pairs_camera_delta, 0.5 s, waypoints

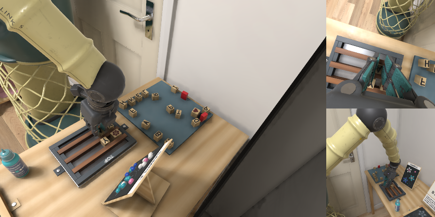R -203 51 606, -35 46 82, 68 -48 56, 17. Camera 536, 10 -69 -71

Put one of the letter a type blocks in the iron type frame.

position x=+0 y=+1 z=+1 rotation rx=-0.1 ry=+0.1 rz=-0.1 grip=+15
